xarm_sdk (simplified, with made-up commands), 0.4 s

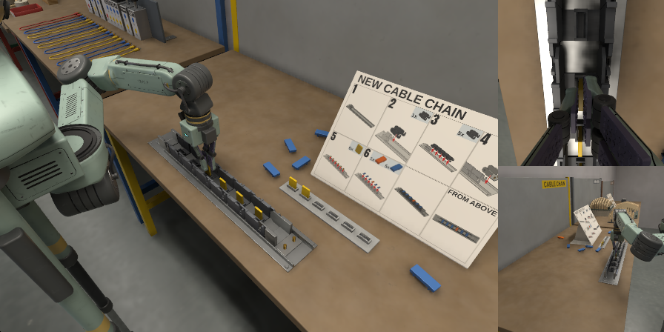R 517 -1 56, 0 0 -100, 100 0 0, 4. Base. Camera 182 -585 643, 47 57 -67, 75 -67 -4
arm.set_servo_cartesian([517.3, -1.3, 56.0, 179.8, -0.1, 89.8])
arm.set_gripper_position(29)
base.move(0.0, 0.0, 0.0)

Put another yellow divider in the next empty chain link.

arm.set_servo_cartesian([517.3, -1.1, 47.4, 179.8, -0.1, 89.8])
arm.set_gripper_position(0)
base.move(0.2, -0.3, 0.0)
